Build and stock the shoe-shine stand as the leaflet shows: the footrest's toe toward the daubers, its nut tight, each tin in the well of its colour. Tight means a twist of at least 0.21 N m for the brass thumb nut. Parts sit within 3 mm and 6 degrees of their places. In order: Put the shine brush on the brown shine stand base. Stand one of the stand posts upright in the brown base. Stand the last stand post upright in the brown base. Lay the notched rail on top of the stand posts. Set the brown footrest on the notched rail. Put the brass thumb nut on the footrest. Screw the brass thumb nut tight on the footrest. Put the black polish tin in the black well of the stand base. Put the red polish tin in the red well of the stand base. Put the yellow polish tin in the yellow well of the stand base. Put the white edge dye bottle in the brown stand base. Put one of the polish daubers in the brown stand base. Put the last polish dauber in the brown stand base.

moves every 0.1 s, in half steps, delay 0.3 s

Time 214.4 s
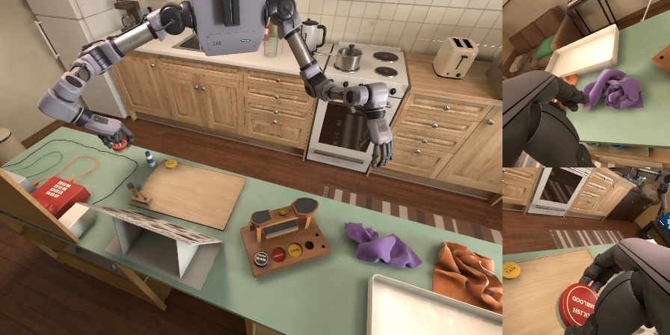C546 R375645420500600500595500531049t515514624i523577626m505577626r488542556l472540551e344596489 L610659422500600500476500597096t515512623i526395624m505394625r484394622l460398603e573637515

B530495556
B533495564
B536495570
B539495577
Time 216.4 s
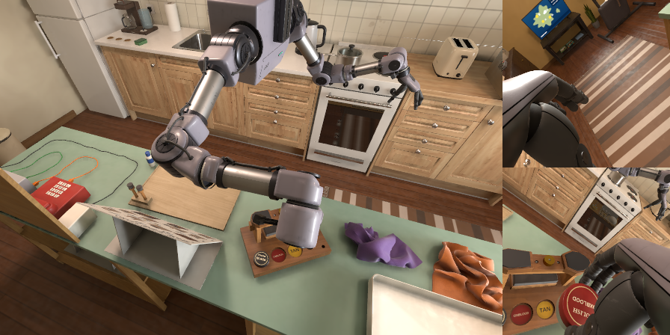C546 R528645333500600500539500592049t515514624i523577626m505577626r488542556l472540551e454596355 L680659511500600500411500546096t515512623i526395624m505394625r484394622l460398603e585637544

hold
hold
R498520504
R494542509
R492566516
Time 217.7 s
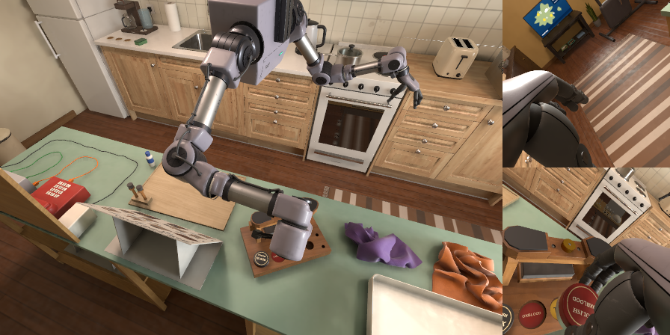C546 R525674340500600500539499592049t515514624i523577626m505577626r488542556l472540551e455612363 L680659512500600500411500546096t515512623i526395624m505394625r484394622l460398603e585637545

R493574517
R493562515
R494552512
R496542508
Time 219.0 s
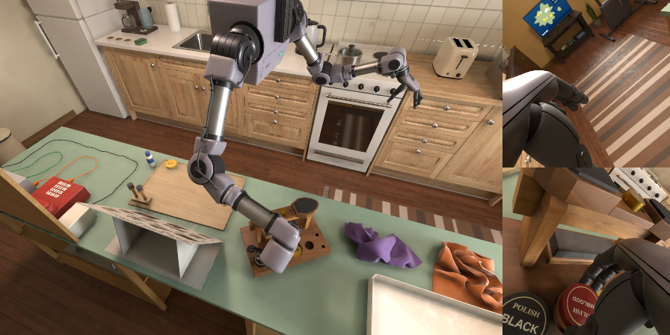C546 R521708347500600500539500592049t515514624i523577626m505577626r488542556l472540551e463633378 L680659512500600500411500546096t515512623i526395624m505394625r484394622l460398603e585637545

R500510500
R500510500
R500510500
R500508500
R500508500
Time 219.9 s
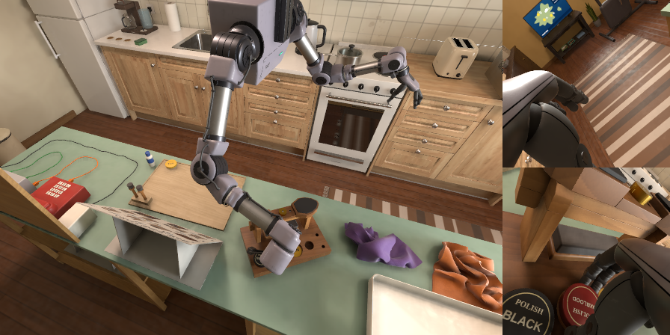C546 R521711347501600500539499592049t515514624i523577626m505577625r488542556l472540551e465634379 L680659512500600500411500546096t515512623i526395624m505394625r484394622l460398603e585637545

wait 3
R498500501t502515498i500493499m500492498r500501500
Rt501505500i500498500m500497500
Rt500499500i500501500m500501500r500499500
Rr500499500
Ri500501500m500501500
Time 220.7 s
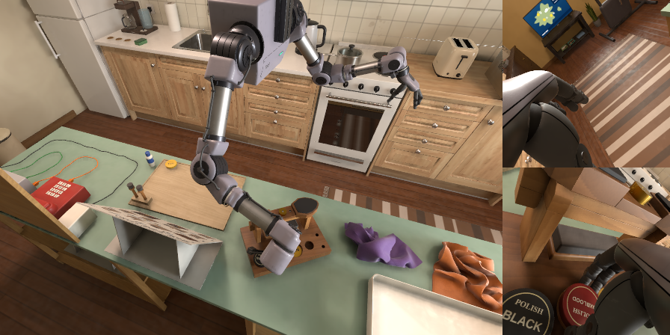C546 R521711347501600500539500592049t515513624i523577626m505577626r488543556l472540551e465634379 L680659512500600500411500546096t515512623i526395624m505394625r484394622l460398603e585637545

Rt499500500i500501500m500501500
Rt500498500i500503500m500504500
Rt500494500i501507500m500509500r500499503l500499502
Rt500494500i501507500m500510500r500499505l500499504
Rt500498500m500508499r500500507l501498505
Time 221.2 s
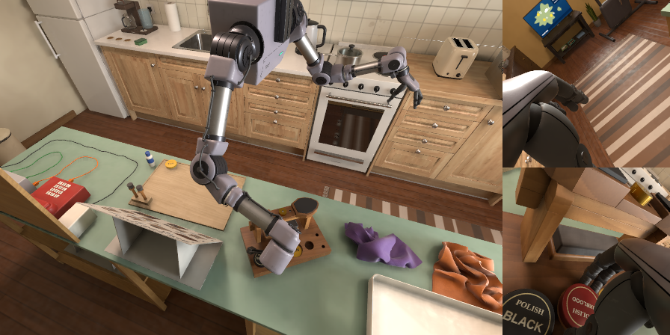C546 R521711347501600500539500592053t515511624i523579626m505579626r488542556l472540551e465634379 L680659512500600500411500546096t515512623i526395624m505394625r484394622l460398603e585637545

R500498500m500505499r500499506l500499505
R500480500m500499500r500499505l500499504
R500458500t500501500
R499436498m500497501
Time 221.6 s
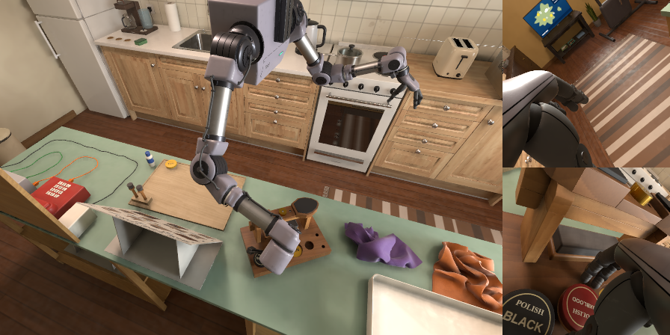C546 R521711347500600500539500592067t515506624i524586626m505589625r489541562l473538556e465634379 L680659512500600500411500546096t515512623i526395624m505394625r484394622l460398603e585637545

R499422498502500499500m500498500
R499404498
R500392500
R503388510500496500500
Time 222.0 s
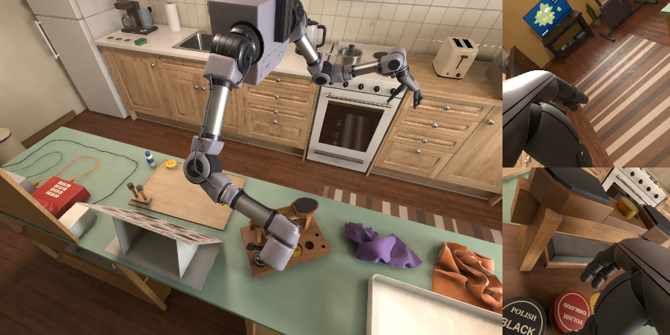C546 R521701347500600500539500592065t515507624i524586626m505587626r489540566l473537559e457627374 L680659512500600500411500546096t515512623i526395624m505394625r484394622l460398603e585637545

R507394527502492499500
R514420554502486499500
R520444575503478500500
R524472584503476500500
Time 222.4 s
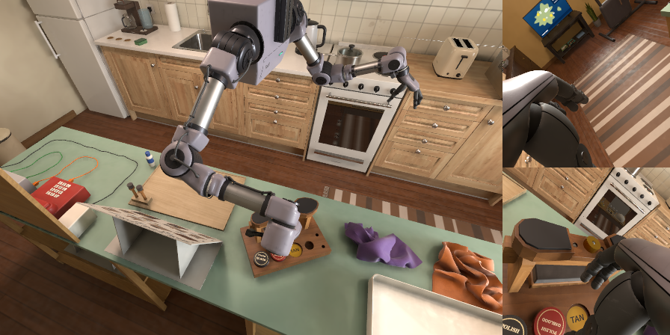C546 R521682348501600499538500593065t515507624i524586626m505586625r489540566l473537559e449612365 L680659512500600500411500546096t515512623i526395624m505394625r484394622l460398603e585637545

R523490580500476500500
R519498570500480500500
R516500560500482500500
R510500535
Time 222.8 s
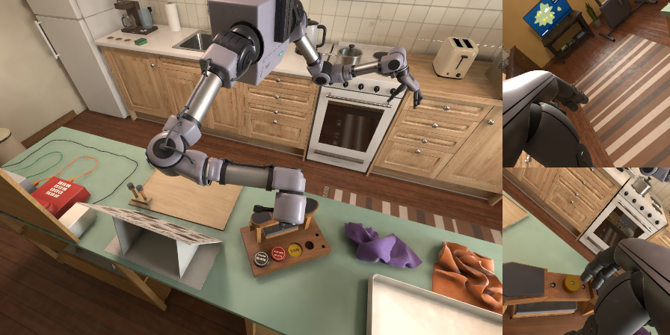C546 R525669363500600500523500597065t515507624i524586626m505586625r489540566l473537559e448608363 L680659512500600500411500546096t515512623i526395624m505394625r484394622l460398603e585637545

hold
R500500500
hold
hold
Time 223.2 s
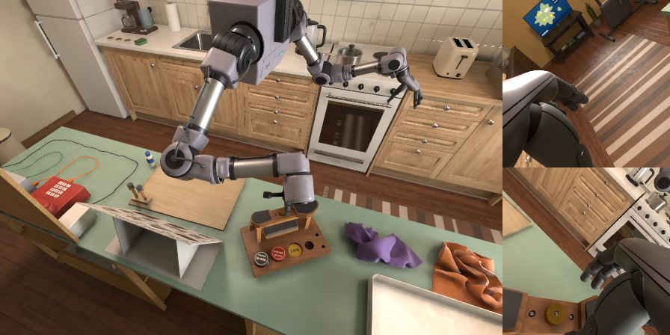C546 R528669373501600499513501599065t515507624i524586626m505586625r489540566l473537559e450617368 L680659513500600500411500546096t515512623i526395624m505394625r484394622l460398603e585637545

R500500500500498500500
B498500498
B491501491
B481503481
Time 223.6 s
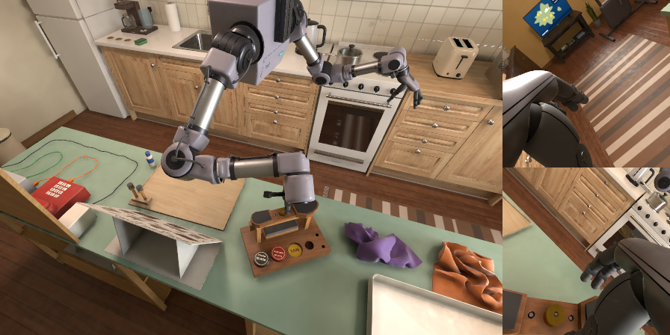C546 R528669373500600500513500599065t515507624i524586626m505586625r489540566l473537559e450618369 L680659512500600500411500546096t515512623i526395624m505394625r484394622l460398603e585637545

B471505470
B461507460
B452509452
B445511444
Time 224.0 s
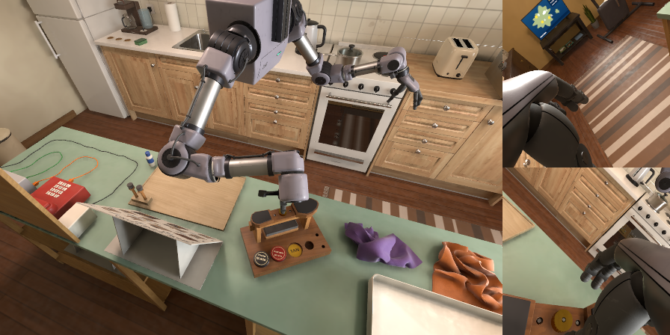C546 R520669375500600500516500599065t515507624i524586626m505586625r489540566l473537559e439618375 L677659509500600500413500549096t515512623i526395624m505394625r484394622l460398603e583637545

B440512438
B435514432
B432514430
B429515427
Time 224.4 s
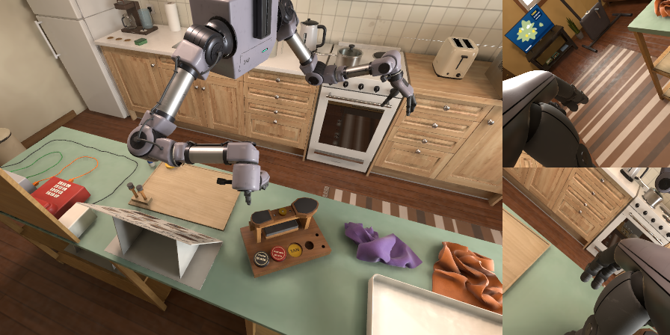C546 R488669387501600500530500595065t515507624i524586626m505586625r489540566l473537559e406618400 L663659496500600500421500561096t515512623i526395624m505394625r484394622l460398603e574637545

B431515429
B433515430
B434514432
B439512437
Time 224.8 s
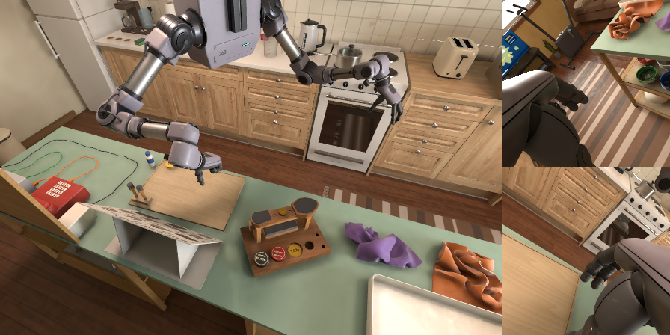C546 R446669410500600500549500587065t515507624i524586626m505586625r489540566l473537559e368618440 L639660482500600500435500576096t515512623i526395624m505394625r484394622l460398603e562637548

B445511443
B453509451
B461507460
B470505470
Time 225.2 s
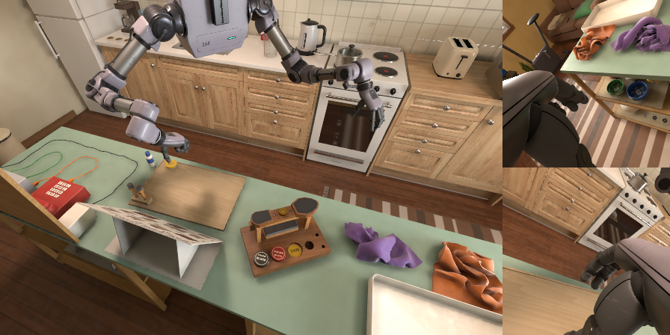C546 R415669436500600499563500578065t515507624i524586626m505586625r489540566l473537559e347618473 L618659474500600500448500586096t515512623i526395624m505394625r484394622l460398603e555637551

B480504479
B490502490
hold
hold
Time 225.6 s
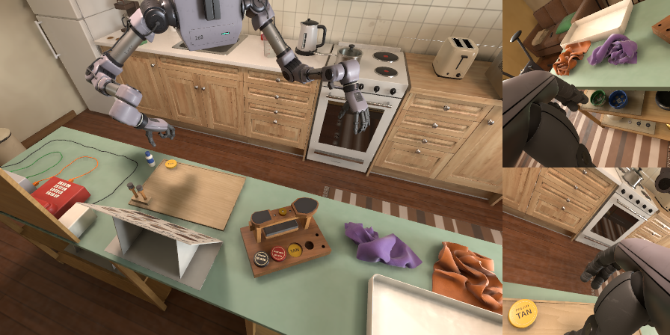C546 R395669460500600499572500569065t515507624i524586626m505586625r489540566l473537559e332618506 L602659471500600500460500592096t515512623i526395624m505394625r484394622l460398603e549637556

hold
hold
hold
R498524501t500498500i500502500m500502500
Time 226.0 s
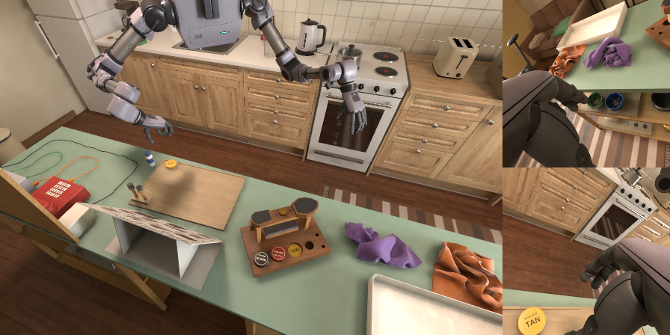C546 R394669461500600499573500568065t515507624i524586626m505586625r489540566l473537559e332618507 L601659470500600500461500592096t515512623i526395624m505394625r484394622l460398603e548637556

R498550501
R498574504
R497584502
R497590502
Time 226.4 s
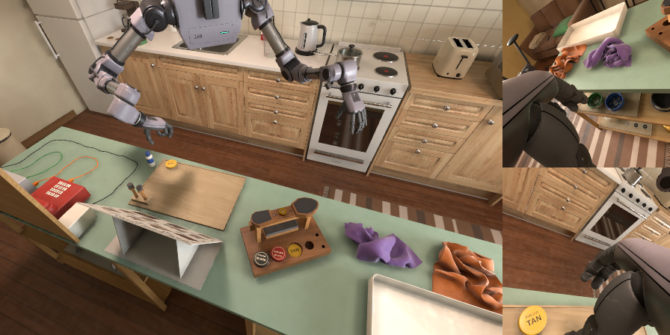C546 R394674461500600500573500568067t515506624i524588626m505588625r489540566l473537559e335623510 L601659470500600500461500592096t515512623i526395624m505394625r484394622l460398603e548637556

R497584502500502500500
R497570502
R497556502
R498532501
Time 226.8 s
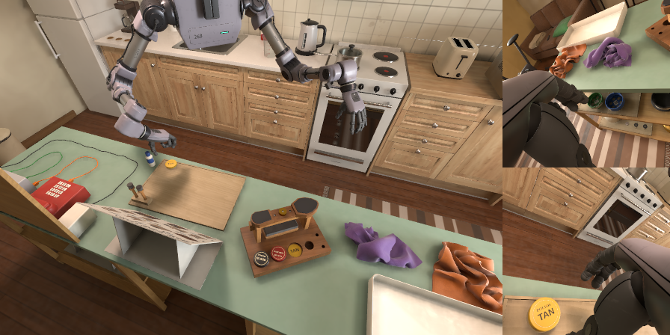C546 R394690462501600500573500568068t515505624i524588626m505588625r489540566l473537559e343633515 L601659470500600500461500592096t515512623i526395624m505394625r484394622l460398603e548637556

hold
hold
hold
R500516507
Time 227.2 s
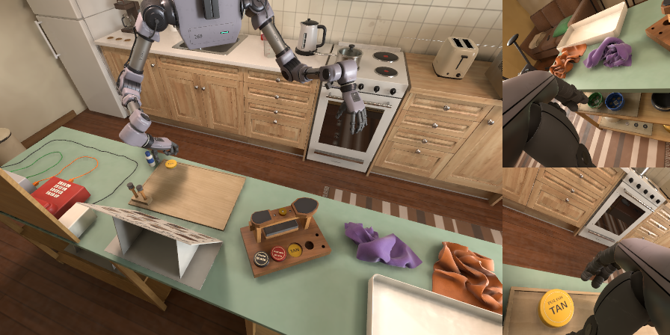C546 R393699462501600500574500568068t515505624i524588626m505588625r489540566l473537559e351639518 L601659470500600500461500592096t515512623i526395624m505394625r484394622l460398603e548637556

R502534513
R504546519
R504546519
R502544516
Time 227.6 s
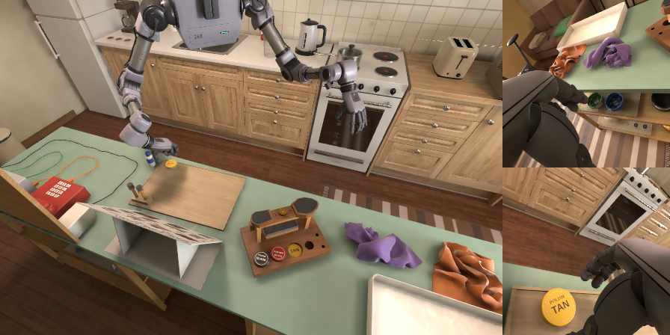C546 R393703464500600500574500568068t515505624i524588626m505588625r489540566l473537559e352640519 L600659470500600500461500592096t515512623i526395624m505394625r484394622l460398603e548637556

R501540509
R502532503
R500526500
R500516500
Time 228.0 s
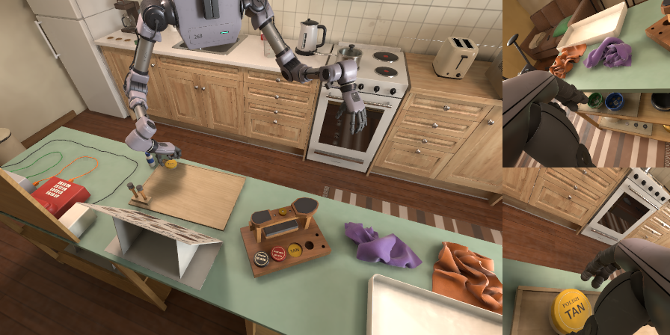C546 R394711467501600500574500568068t515505624i524588626m505588625r489540566l473537559e356643522 L601659470500600500461500592096t515512623i526395624m505394625r484394622l460398603e548637556

R500506500
hold
hold
Rt500502500i500499500m500498500
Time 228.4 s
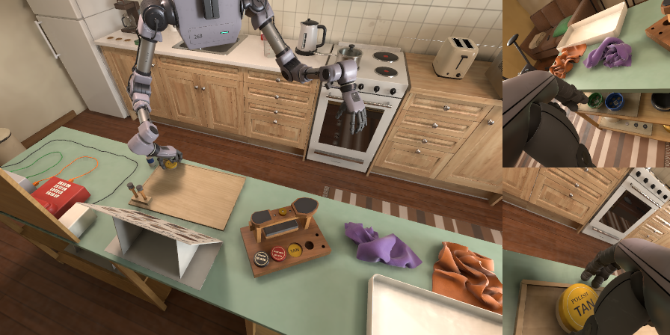C546 R394716467501600500574500568068t515505624i524588626m505588625r489540566l473537559e360645522 L601659470500600500461500592096t515512623i526395624m505394625r484394622l460398603e548637556

Rt500505500i500496500m500495500
Rt500505500m500495500
Rt500505500i500496500m500495500
Rt500504500i500496500m500495500
Rt500504500i500496500m500495500
Rt500499500i500495500m500495500
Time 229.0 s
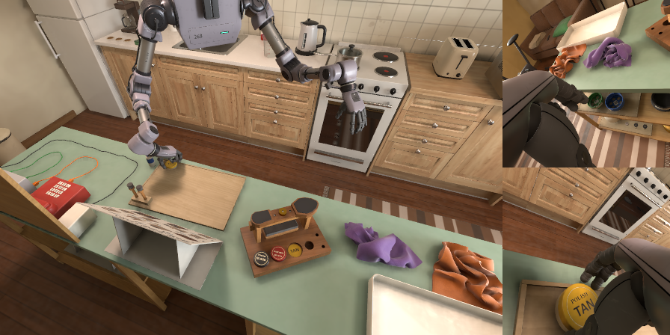C546 R394716467500600500574500568060t515510624i524584626m505583625r489540566l473537559e360645522 L601659470500600500461500592096t515512623i526395624m505394625r484394622l460398603e548637556

Ri500495500m500495500
Ri500495500m500501500
Ri499494500m500501500
Rt500501500i500499500m500499500
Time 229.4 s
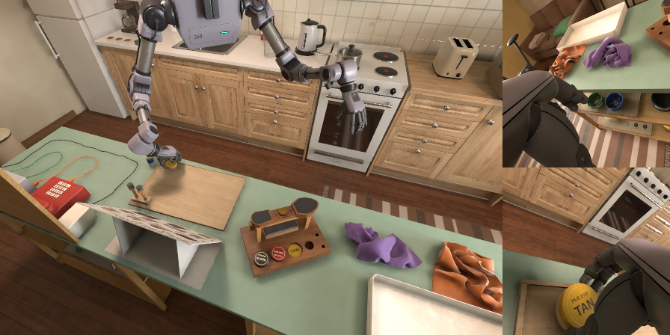C546 R394716467500600500574500568053t515511624i523580626m505579625r489540566l473537559e360645522 L601659470500600500461500592096t515512623i526395624m505394625r484394622l460398603e548637556

Rt501509499i500497499m500495499
Rt501517499i500494499m500492499r500500497l500500498
Rt501521498i499491499m500491498
R500496500r500500497l500500497
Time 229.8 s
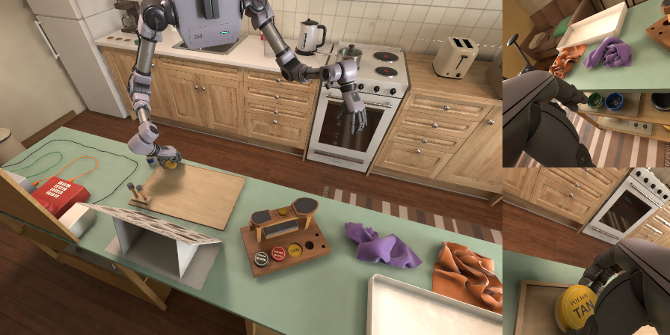C546 R394716467500600500574500568053t515509624i523576626m505577625r489540566l473537559e360645522 L601659470500600500461500592096t515512623i526395624m505394625r484394622l460398603e548637556

R499478498t501520497i499488498m500489497r500500497
R496458495l500500498
R485442479501504502500r500500497l500500498
R475432462500508500500
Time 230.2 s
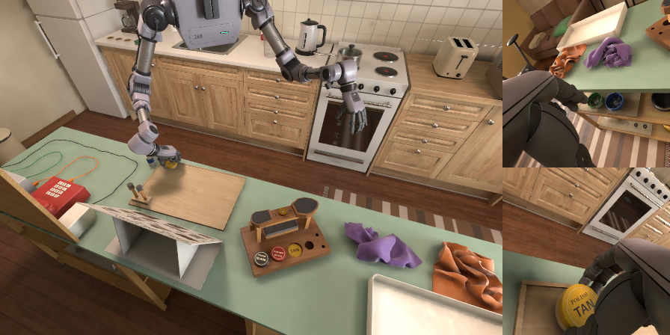C546 R394714467500600500574500568049t515512624i523576626m505576625r489540562l473537556e359645522 L601659470500600500461500592096t515512623i526395624m505394625r484394622l460398603e548637556

R461424439500512500500r500501497l500501498
R454422430500514500500
R450418420502516499500
R451420422502514499500r500501499l500501498
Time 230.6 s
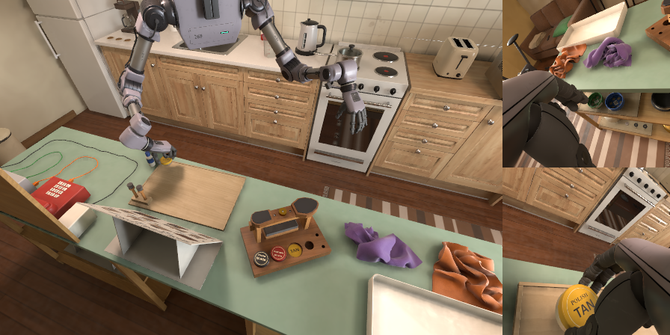C546 R389701460500600500577500564049t514512624i523575626m505576625r489540558l473538554e348637516 L600659470500600500461500592096t515512623i526395624m505394625r484394622l460398603e548637556

R452424426500514500500
R455428431500514500500
R459434436499512498500t502520497r500501499l500501499
R463438443499512498500
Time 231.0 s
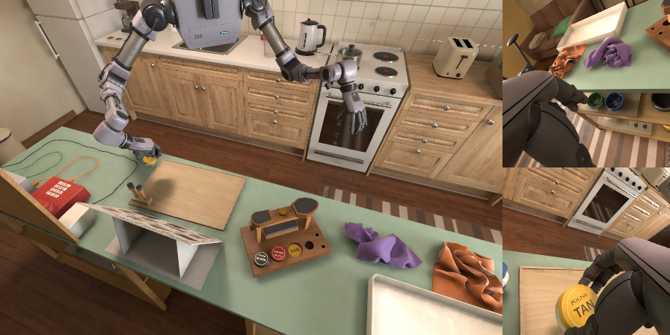C546 R380686446500600500582500557049t514512624i523575626m505576625r488542557l473539552e341627506 L600659470500600500461500592096t515512623i526395624m505394625r484394622l460398603e548637556

R468448452500510500500
R473458460501508502500
R485476476
hold
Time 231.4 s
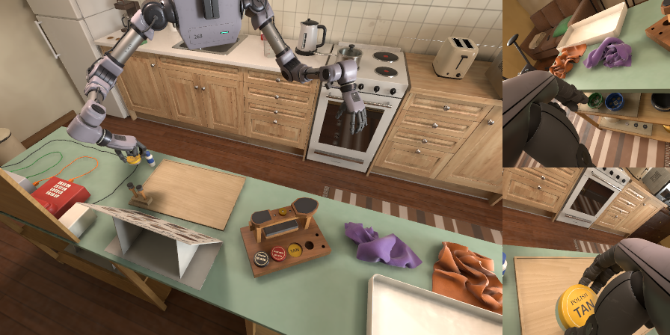C546 R371671432501600500588499548049t514512624i523575626m505576625r488543556l472540551e337616495 L600659470500600500461500592096t515512623i526395624m505394625r484394622l460398603e548637556

R500500500
R500500500
B501500501
B506500505
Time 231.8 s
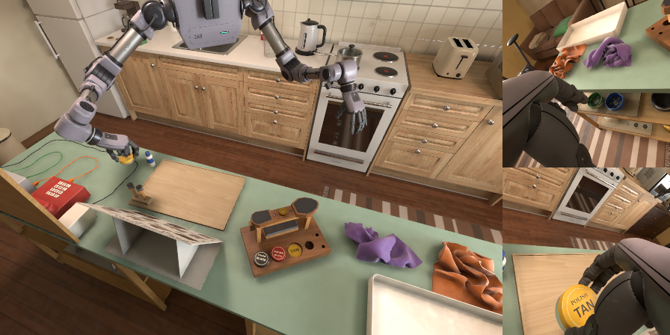C546 R369668429500600500589500547049t514512624i523575626m505576625r488543556l472540551e338615493 L601659470500600500461500592096t515512623i526395624m505394625r484394622l460398603e548637556

B514500514
B524501524
B535502535
B544502544
B552503552
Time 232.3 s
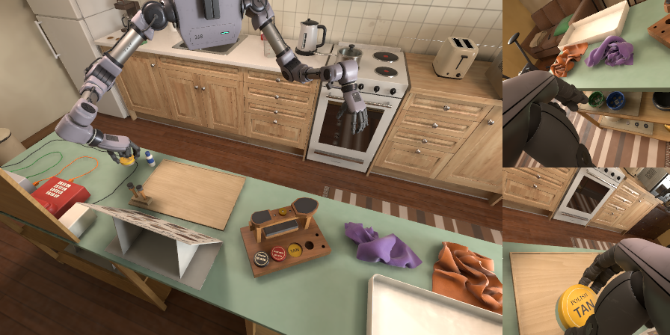C546 R372668425500600500588500548049t514512624i523575626m505576625r488543556l472540551e340615489 L603659471500600500459500591096t515512623i526395624m505394625r484394622l460398603e549637556

B559504560
B565505566
B569505570
B570505570
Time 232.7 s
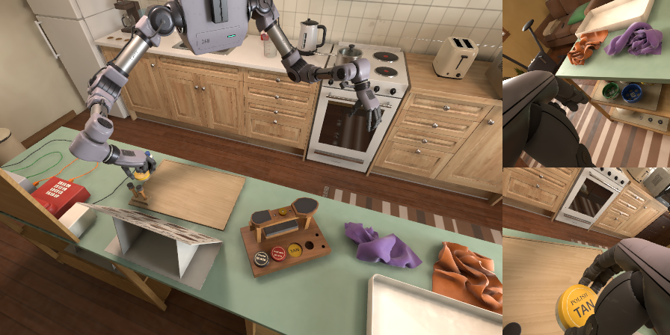C546 R401668399500600500580500560049t514512624i523575626m505576625r488543556l472540551e365615453 L624659476500600500447500585096t515512623i526395624m505394625r484394622l460398603e561637552

Rt503521497 B572505572
B570505571
B568505569
B565505566
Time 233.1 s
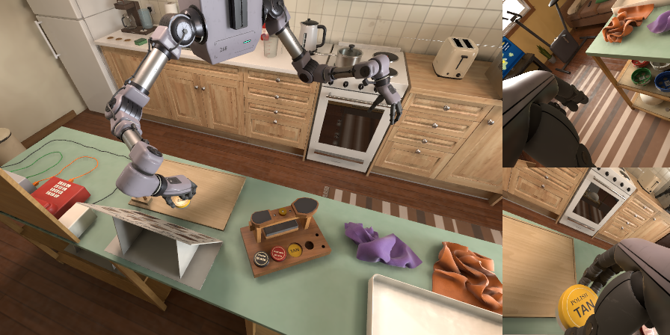C546 R450668368500600500566500575049t514512624i523575626m505576625r488543556l472540551e404615413 L652659489500600500431500572096t515512623i526395624m505394625r484394622l460398603e575637551

R500500500499502498500 B561505562
B553504554
B545502546
B537501537
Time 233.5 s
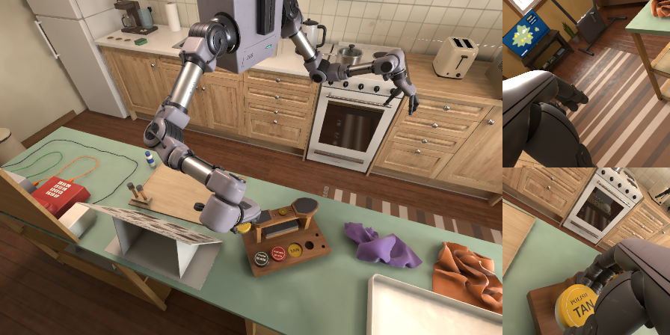C546 R497668350500600500552500585049t515512624i523575626m505576625r488543556l472540551e437615390 L674659504500600500419500559096t515512623i526395624m505394625r484394622l460398603e586637552

B528501528
B517501518
B507500508
hold
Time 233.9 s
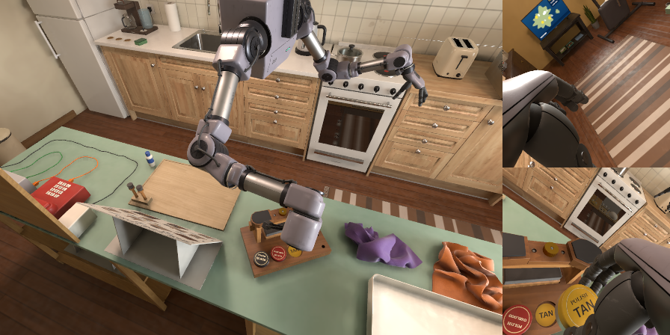C546 R538668341500600500540500592049t515512624i523575626m505576625r488543556l472540551e475615371 L691659520500600500412500547096t515512623i526395624m505394625r484394622l460398603e597637554

hold
hold
hold
hold
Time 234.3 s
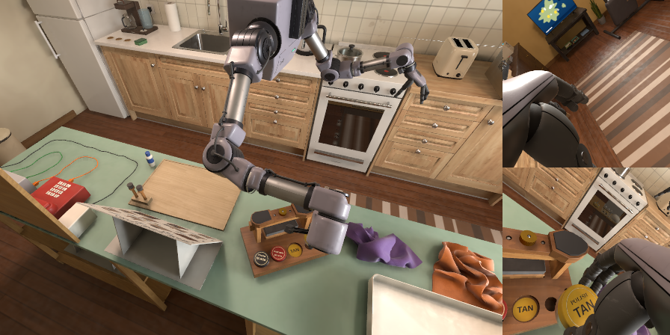C546 R544668341500600500538500593049t515512624i523575626m505576625r488543556l472540551e478615369 L693659523500600500410500545096t515512623i526395624m505394625r484394622l460398603e598637554

R496520505
R492542513t501521497
R488566521
R486580525
